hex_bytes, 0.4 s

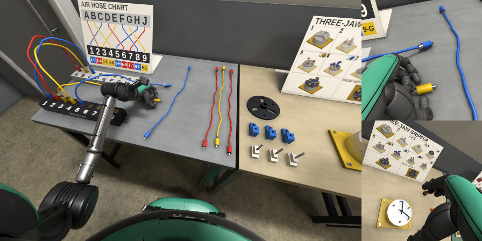R 519 51 127, 0 100 1, 58 -1 82, 96, tips 15 -12 123, 21 106 124, 4 106 125, -13 107 122, -28 104 102. L -115 475 441, 46 89 -1, -3 0 -100, 13, tips 17 -27 106, 17 -67 108, 6 -44 73, -10 -40 64, -21 -39 59. Base. Head 5 48. Camera 473, -1 82 57, 100 1 0

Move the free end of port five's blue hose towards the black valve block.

80080080080080080000080080080080080080080080080080080080080080080088E7FF6DB800800800DCC800800800800800800800800800800803812800800800800800800800800
